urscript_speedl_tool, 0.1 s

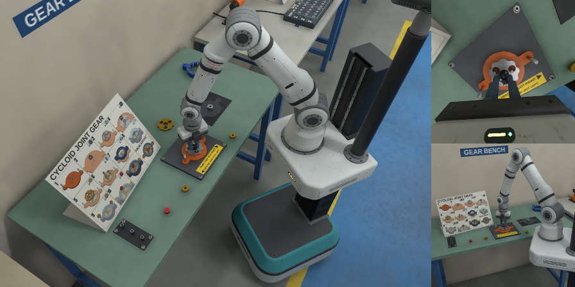R -92 1144 904, 0 100 0, 88 0 48, 19. Base. Camera 1199, 0 78 63, 100 0 0

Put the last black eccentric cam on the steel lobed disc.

speedl(in_tool([0.005, -0.001, 0.018, 0.00, 0.00, 0.00]), a=5)
rq_move(255)
set_base([0.000, 0.000, 0.00])
